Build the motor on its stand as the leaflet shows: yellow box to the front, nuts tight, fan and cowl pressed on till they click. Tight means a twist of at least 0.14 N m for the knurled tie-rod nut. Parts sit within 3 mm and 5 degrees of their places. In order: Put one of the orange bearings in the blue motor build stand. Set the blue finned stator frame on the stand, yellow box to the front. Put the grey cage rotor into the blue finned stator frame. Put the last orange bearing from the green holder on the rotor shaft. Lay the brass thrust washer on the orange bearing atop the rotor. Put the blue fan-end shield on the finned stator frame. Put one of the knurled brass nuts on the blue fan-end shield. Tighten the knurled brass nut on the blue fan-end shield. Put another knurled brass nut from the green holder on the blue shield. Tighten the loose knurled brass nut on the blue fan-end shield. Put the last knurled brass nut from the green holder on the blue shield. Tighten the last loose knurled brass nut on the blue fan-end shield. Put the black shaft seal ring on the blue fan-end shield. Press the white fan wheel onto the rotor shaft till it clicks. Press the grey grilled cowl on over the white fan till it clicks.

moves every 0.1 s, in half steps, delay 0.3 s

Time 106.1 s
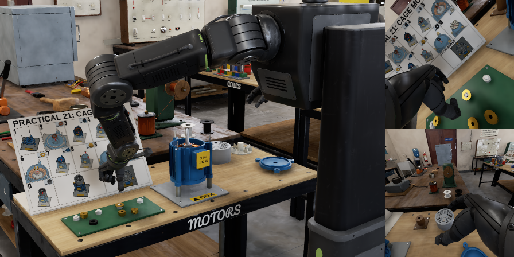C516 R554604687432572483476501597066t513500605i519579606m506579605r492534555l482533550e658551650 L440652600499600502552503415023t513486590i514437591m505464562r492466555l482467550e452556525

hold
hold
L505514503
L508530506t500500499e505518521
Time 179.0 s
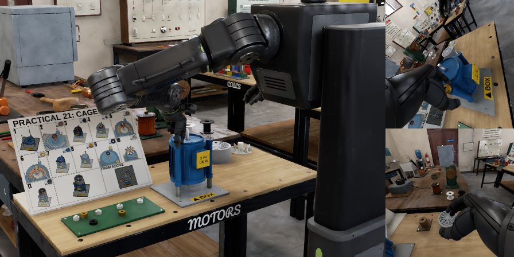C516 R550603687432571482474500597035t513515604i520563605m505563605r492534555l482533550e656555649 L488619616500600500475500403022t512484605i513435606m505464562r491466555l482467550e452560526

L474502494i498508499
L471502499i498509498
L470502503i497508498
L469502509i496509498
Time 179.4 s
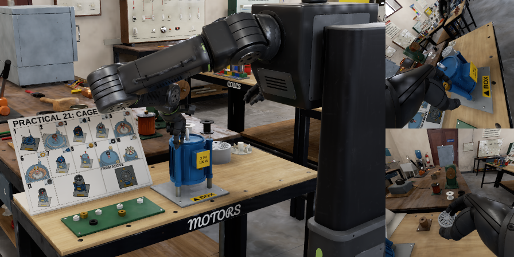C516 R550603687432571482474500597035t513515604i520563605m505563605r492534555l482533550e656555649 L488619614500600500475500403022t512484605i515435606m505464562r491466555l482467550e452559524

L468502514e496492511
L469502517
L470502519i493508498
L472502523i492507498
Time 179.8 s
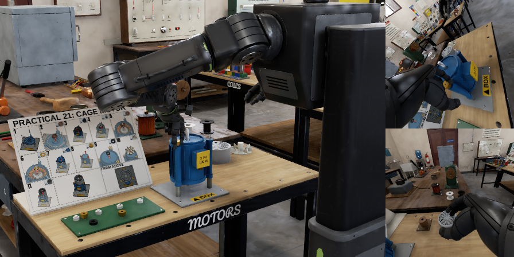C516 R551603686431570482474500597035t513515604i520563605m505563605r492534555l482533550e656555650 L486619615501600500473500404021t512484605i518437606m505464562r491466555l482467550e452559525

L475502524i491505498
L479502523
L483502523i490500498
L484502520i490497499
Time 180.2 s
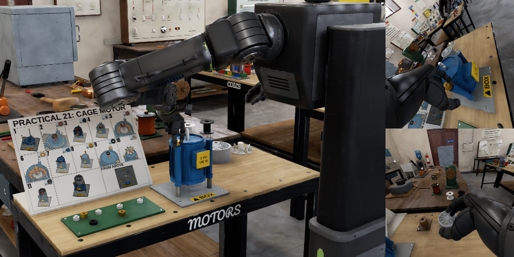C516 R551602686431570482474499597035t513515604i520563605m505563605r492534555l482533550e656555650 L487619616501600500473500404018t512484605i519443606m505464562r491466555l482467550e452559527

L485502516i490495499
L486500509i490493500
L490500500i490494499
L506500488i492499498
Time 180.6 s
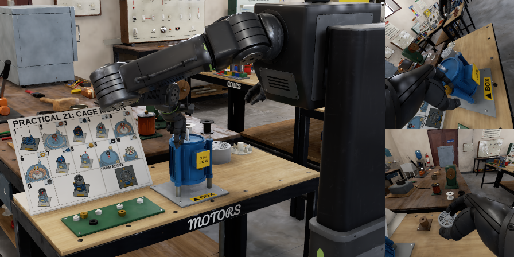C516 R551602686431570482474499597035t513515604i520563605m505563605r492534555l482533550e655555650 L489620618501600500473500404016t512484605i514447604m505464562r491466555l482467550e452560529

L514496482i493501498
L513496478
L508498480i494505499
L498500482i495507499
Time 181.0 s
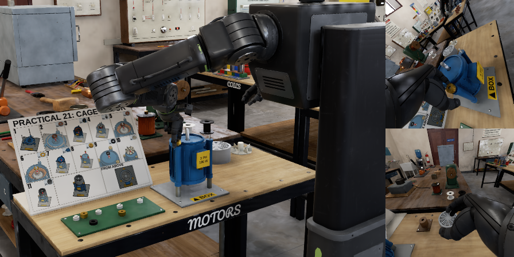C516 R549603687432571482474500597035t513515604i520563605m505563605r492534555l482533550e656555650 L487620619500600500475500403022t512484605i511434605m505464562r491466555l482467550e452560529

L492500481
L488500482i496510499
L484500483i497512499
L478500487i497515498
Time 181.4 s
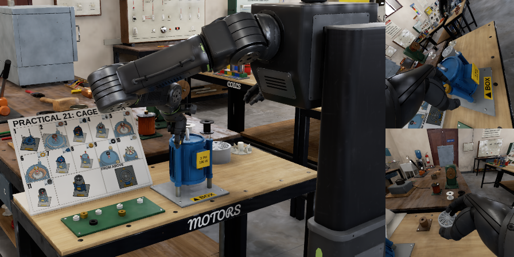C516 R550603687432571482474500597035t513515604i520563605m505563605r492534555l482533550e656555649 L488619616499600500475500403024t512484605i511431605m505464562r491466555l482467550e452560526

L473502490i498518498
L470502495i499520498
L467502498i500523497
L466502502i500525497
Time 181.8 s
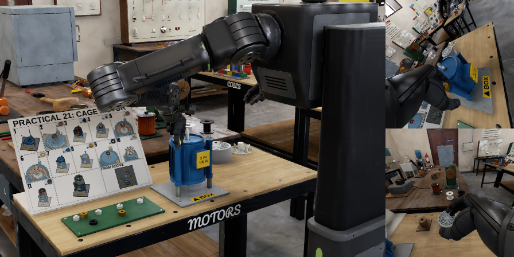C516 R551603687431570482474500597035t513515604i520563605m505563605r492534555l482533550e656555649 L488619615500600500474500403026t512484605i510427605m505464562r491466555l482467550e452559525

L466502504i500528496
L481502505i503531496
L499500504i503527494
L511496512i500507498
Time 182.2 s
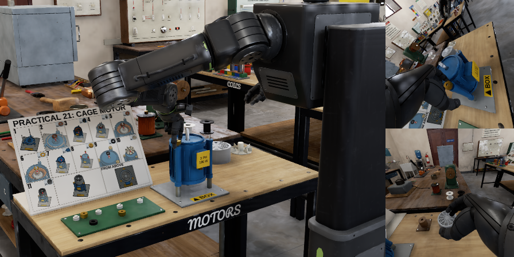C516 R550603687432571482474500597035t513515604i520563605m505563605r492534555l482533550e656555650 L484619616500600500474500403026t512484605i510426605m505464562r491466555l482467550e452558525

L510496516i498488503
L510498518i498484505
L514502515i498480505
L521502510i498476505
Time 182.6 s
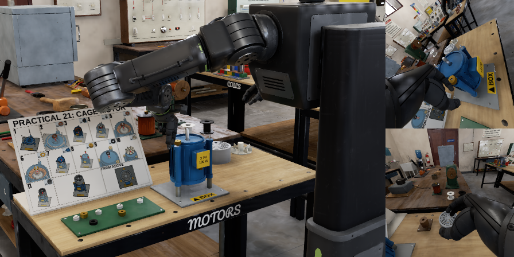C516 R550602686432571482474499597035t513515604i520563605m505563605r492534555l482533550e656555649 L483620617499600500476500403012t512484605i514455601m505464562r491466555l482467550e452559527

L528504508i498473504
Li498469504
Li498466503
Li498463502
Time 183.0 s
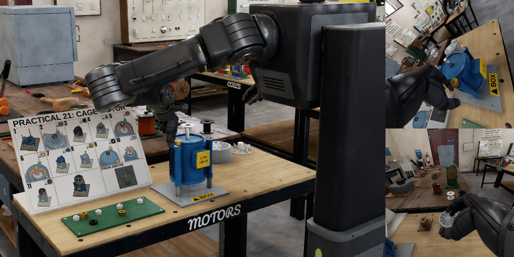C516 R548603686432571482474500596035t513515604i520563605m505563605r492534555l482533550e656555650 L482619618499600501476500403012t512484605i514454602m505464562r491466555l482467550e452559528

L528504508i498460501
Li499457500
Li500464498
Li501506501
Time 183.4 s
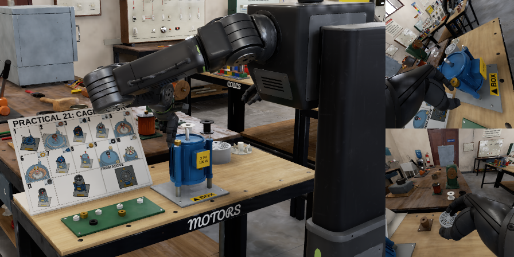C516 R548602686432571482474499596035t513515604i520563605m505563605r492534555l482533550e656555649 L482619618499600501477500403013t512484605i514452603m505464562r491466555l482467550e452559528

L498500492i500522502
L502500489i500522502
L506500488i500512500
L512500489i500508500
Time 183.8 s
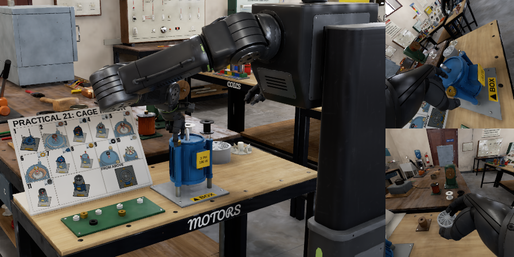C516 R551603687431570482474500597035t513515604i520563605m505563605r492534555l482533550e656555649 L487619621499600500475500403030t512484605i513420605m505464562r491466555l482467550e453560530

L511500487
L509502486i501506500
L505500485
L500500484i500504499
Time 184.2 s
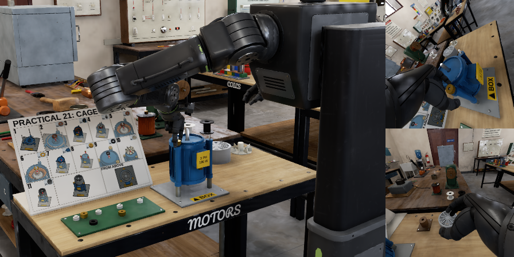C516 R550603687432571482474500597035t513515604i520563605m505563605r492534555l482533550e656555649 L487619619500600500476500403022t512484605i512435606m505464562r491466555l482467550e452560529

L498498482i500505499
L494498483i500506499
L490498484i500507499
L487500487i500508499
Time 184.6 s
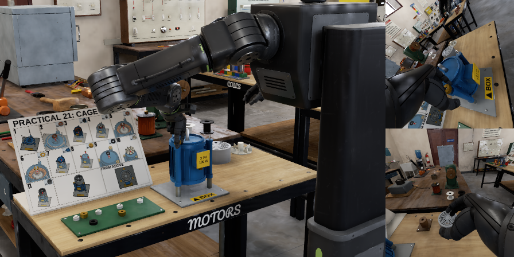C516 R550603687432571482474500597035t513515604i520563605m505563605r492534555l482533550e656555649 L488620617500600500475500403022t512484605i513434606m505464562r491466555l482467550e452560527

L483500488
L479500490i499508499
L500500500500500500500i499508498
hold
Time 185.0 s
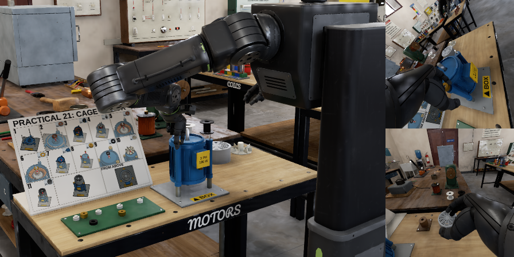C516 R550603687432571482474500597035t513515604i520563605m505563605r492534555l482533550e656555649 L488620615500600500475500403022t512484605i514435606m505464562r491466555l482467550e452559525

L503500503i498505499
Li498501500
Li497499501
Li497498501
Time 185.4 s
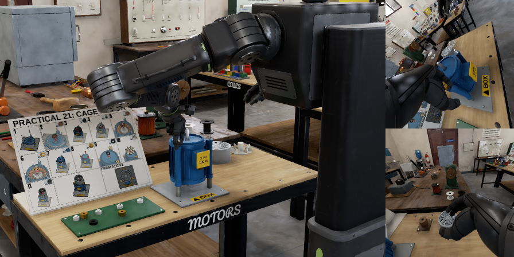C516 R550603687432571482474500597035t513515604i520563605m505563605r492534555l482533550e656555650 L488620615500600500474500403018t512484605i514443604m505464562r491466555l482467550e452560525

L498498500500496500500i498497501
L501492504500488500500i498496500
L502490508500478500500i498495500
L500488510502466500500i498493500
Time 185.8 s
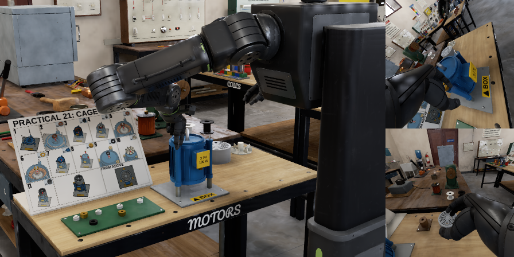C516 R550603687432571482474500597035t513515604i520563605m505563605r492534555l482533550e656555649 L488620614500600500474500403018t512484605i512443605m505464562r491466555l482467550e452560525

L497488513502458501500i498491501
L495490515502454501500i498489501
L491490516502454501500i497487501
L488490517502452501500i496485501
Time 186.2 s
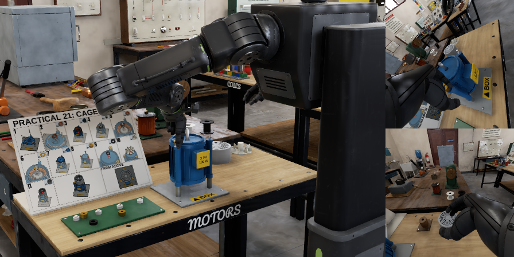C516 R550603687432571482474500597035t513515604i520563605m505563605r492534555l482533550e656555650 L489619615500600499487500401017t512484605i513445604m505464562r491466555l482467550e453562526

L485490516502452501500i495484501
L483492514500452502500i495483501
L482494512500452502500i495487500
L492494510500452500500i500502500
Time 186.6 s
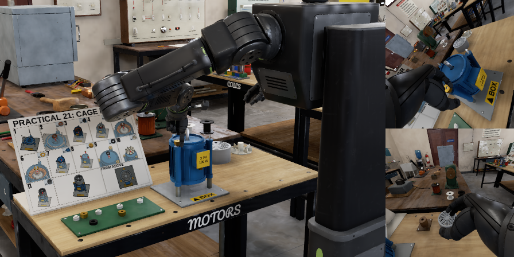C516 R551603687431571482474500597035t513515604i520563605m505563605r492534555l482533550e656555650 L490618618500600500513500401017t512484605i515444604m505464562r491466555l482467550e455567529

L500492510500452502500i502508500e515526538
L505492511500454500500i502508500e503500549
L507494513500456500500i501505500e478444575
L501494514500456500500e464386601
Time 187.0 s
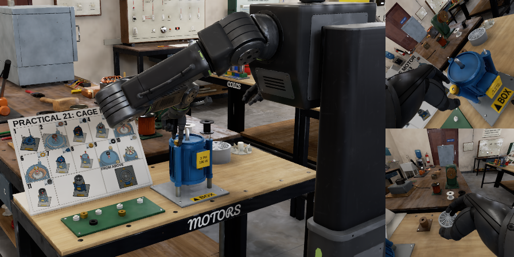C516 R549603687432571482474500597035t513515604i520563605m505563605r492534555l482533550e656555650 L487617620500600500540500408024t512484605i511430606m505464562r491466555l482467550e457571534

L492496510500460502500e466364602
L486496503500472502500e481398570
hold
L497496495
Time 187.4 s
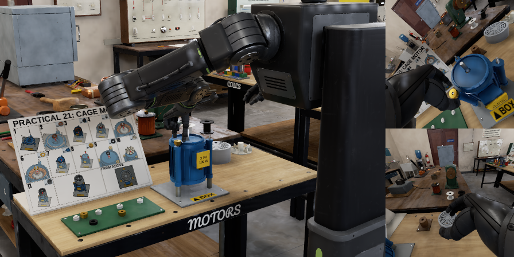C516 R550603687432571482474500597035t513515604i520563605m505563605r492534555l482533550e656555649 L488616623500600500562500421021t512484605i512437606m505464562r491466555l482467550e453558548

hold
hold
hold
L501508496498500500500
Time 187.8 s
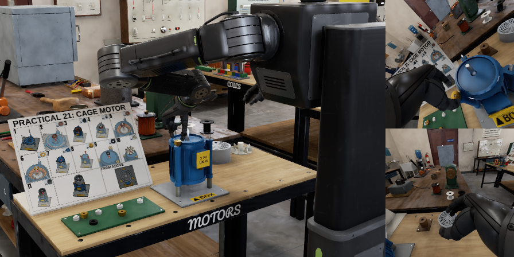C516 R550603687432571482474500597035t513515604i520563605m505563605r492534555l482533550e656555649 L486616623500600501569501427021t512484605i512437606m505464562r491466555l482467550e452551552

L503516493e502498508
L502522491498498499500e503496512
L502522491e500492510
L500516492
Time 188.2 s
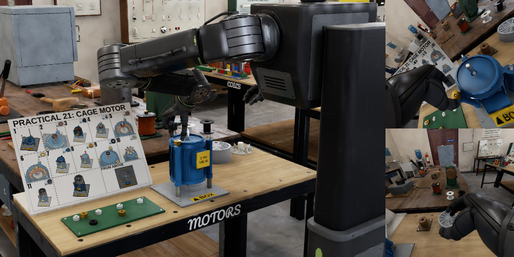C516 R550603687432571482474500597035t513515604i520563605m505563605r492534555l482533550e656555649 L486616623500600500569500427021t512484605i512437606m505464562r491466555l482467550e453551552

hold
hold
hold
hold
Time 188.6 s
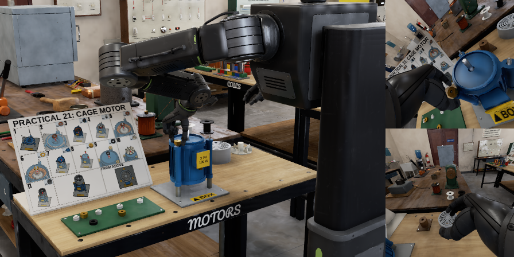C516 R550603687432571482474500597035t513515604i520563605m505563605r492534555l482533550e656555649 L487620622500600499569499428021t512484605i512437606m505464562r491466555l482467550e453550554

Lt500495500i500506500
hold
Lt500495500i500506500
Lt500495500i500506500
Lt500495500i500506500
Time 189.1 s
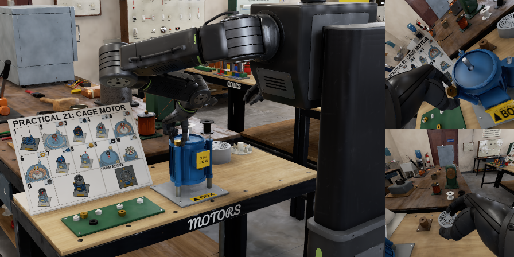C516 R550603687432571482474500597035t513515604i520563605m505563605r492534555l482533550e656555649 L487620622500600499569499428016t512481605i512441606m505464562r491466555l482467550e453550553

Lt500495500i501507500
Lt500495500i500502500
Lt501496499i501507498
Lt501491497i502512496m500500498r500500498l500500499
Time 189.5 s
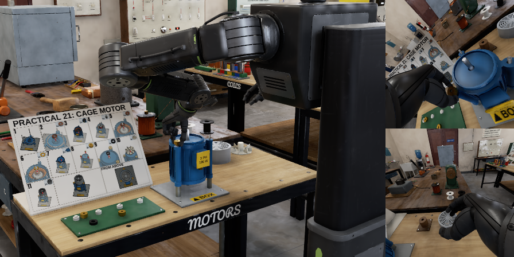C516 R550603687432571482474500597035t513515604i520563605m505563605r492534555l482533550e656555649 L487620622500600499569499428009t512476605i512446606m505464562r491466555l482467550e453550553

Lt502486495i503517494m500500497l501500498
Lr500500497
Li502515495m500500497l501500498
Lr500500498l500500498
Lm500500497r500500498l500500498
hold
Lm500500497r500500498l500499498
hold
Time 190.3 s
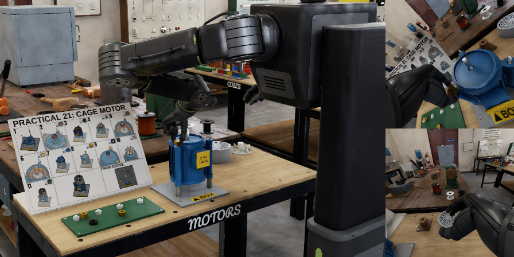C516 R550603687432571482474500597035t513515604i520563605m505563605r492534555l482533550e656555649 L487620622500600499569499428007t513475604i513447606m505463557r491466551l482467546e453550553

L501500498m500500498r500499498l500499498
L501500498500502500500e499490506
L501500498500516500500e495484497
L501500498500532500500m500499499r500499499l500499499
L500500498500544500500
L501500498502548500500
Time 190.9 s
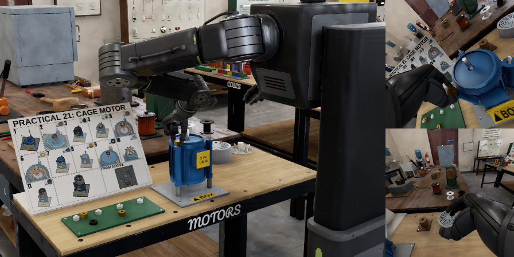C516 R550603687432571482474500597035t513515604i520563605m505563605r492534555l482533550e656555649 L487620622500600499569499427007t512475604i513447606m505463554r492465549l482466544e452549554

L501500498502548500500e490480474
L501500498502550500500
L501500498500550500500
L500500498500550500500
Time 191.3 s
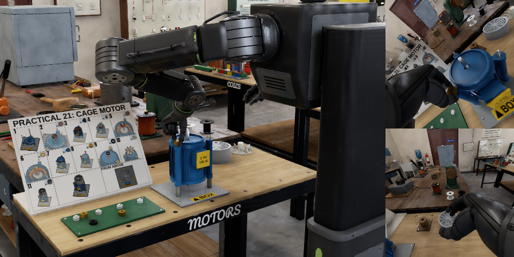C516 R550603687432571482474500597035t513515604i520563605m505563605r492534555l482533550e656555649 L487620622500600499549499413007t513475604i513447606m505462553r492465548l482465543e451546549

L500500498500548500500
L500500498500548500500
L501500498500548500500e495466497
L501500498500550500500
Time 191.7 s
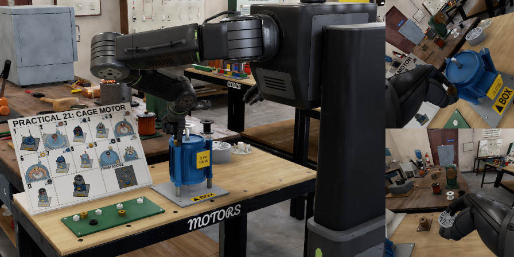C516 R550603687432571482474500597035t513515604i520563605m505563605r492534555l482533550e656555649 L487620622499600499522500402007t513475604i513447606m505462553r492465548l482465543e449543545

L501498498500550498500
L501500498500550498500t500487496r500499499e500470510
L501500498500548500500e501474512
Re500502500 L501500498500548500500e505472519
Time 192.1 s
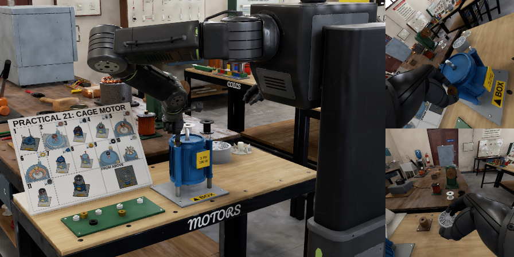C516 R550603687432571482474500597035t513515604i520563605m505563605r492534555l482533550e656555649 L487620622499600500493500400007t514475604i513447606m505462553r492465548l482465543e449537545

L501500498500550500500e508458533
L501500498500550500500e513444548
L498500499500546500500e511464537
L498500500500542502500
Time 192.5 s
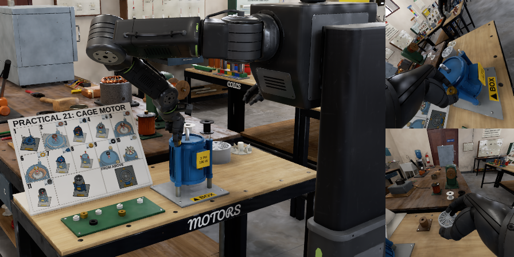C516 R550603687432571482474500597035t513515604i520563605m505563605r492534555l482533550e656555649 L487620622500600499465499406007t513474604i513447606m505462553r492464547l482465543e449532548

L500498498500544500500
L501498498500548500500
L501498496501550498500
L501500496501550498500
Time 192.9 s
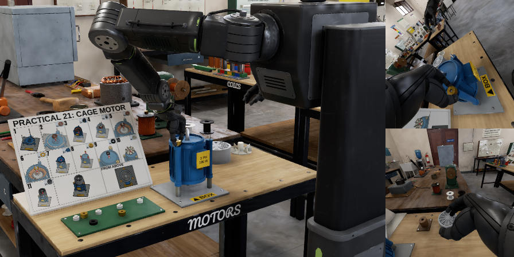C516 R550603687432571482474500597035t513515604i520563605m505563605r492534555l482533550e656555649 L487620622499600500442499419008t514475604i513448606m505462553r492464547l482465543e450530551

L501500498502538500500
L501498498500522500500
hold
Lt498487496
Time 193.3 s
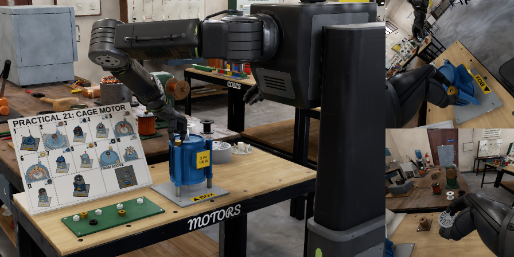C516 R550603687432571482474500597035t513515604i520563605m505563605r492534555l482533550e656555649 L487620622500600500421500438007t514475604i513447606m505462553r492464547l482465543e449539548

hold
hold
L500496498
L500494498
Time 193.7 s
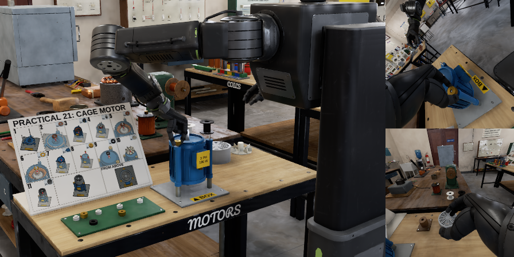C516 R550603687432571482474500597035t513515604i520563605m505563605r492534555l482533550e656555649 L487620622500600500418500443008t513475604i513447606m505462553r492464547l482465543e450540549

hold
L500494498
hold
hold
hold
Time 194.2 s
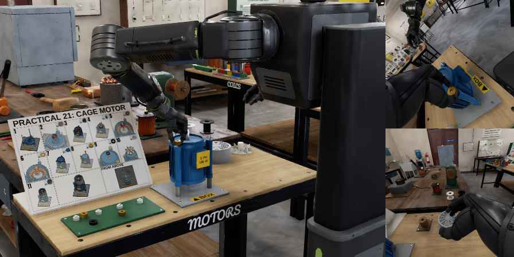C516 R550603687432571482474500597035t513515604i520563605m505563605r492534555l482533550e656555649 L487620622500600500418500443008t512475604i513447606m505462553r492464547l482465543e450539549

L501498498
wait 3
Lt500492498i501509497
Lt500499500i500502500
Lt500501500i500499500
Lt500501500i500499500
Lt500502500i500498500
Lt500502500i500498500
Lt500507500i500493500m500500502r500501502l500501502
Lt500506500i500493500m500502504r500502503l501502503
Lm500501506r500502505l501502505
Li500495500m500501506r500501505l501501504
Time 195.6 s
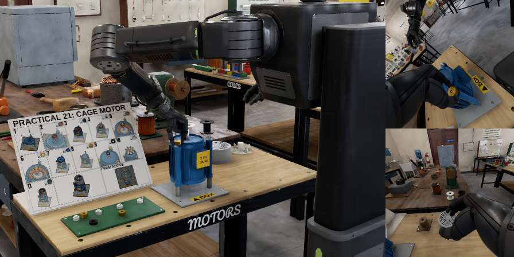C516 R550603687432571482474500597035t513515604i520563605m505563605r492534555l482533550e656555649 L487620622500600500418500443013t512479605i513444606m505462553r492464547l482465543e450539549

Li499495500m500500505r500500504l500500503
Lr500500503l500500502
Li499495500
Ll500500501
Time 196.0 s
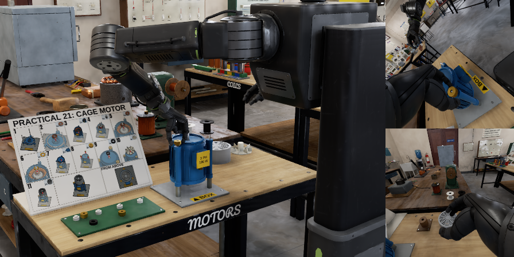C516 R550603687432571482474500597035t513515604i520563605m505563605r492534556l482533550e656555649 L487620622500600500418500443019t512484605i513440606m505464560r492466553l482467548e450539549

hold
Li500495500
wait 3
L497496488i499495500
L495492477
L491492471i499495501
L491494471i500501501
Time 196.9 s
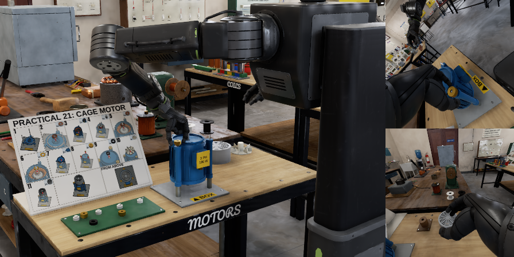C516 R550603687432571482474500597035t513515604i520563605m505563605r492534556l482533550e656555649 L487620622500600500418500443020t512484605i513438605m505464562r492466555l482467550e449539548

L489498478i500504500
L488498482i501504500
L485500487
L482500492i500505500
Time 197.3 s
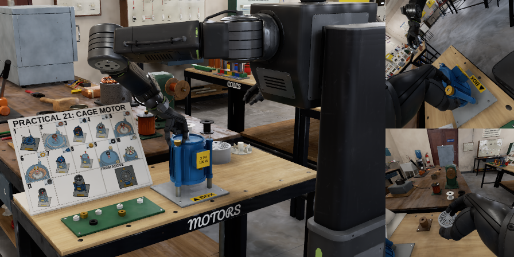C516 R550603687432571482474500597035t513515604i520563605m505563605r492534556l482533550e656555649 L485619618499600500418500443023t512484605i512434606m505464562r492466555l482467550e449539544

L480500494i500507499
L479500499i500509499
L479500505i499510499
L478500511i499510499
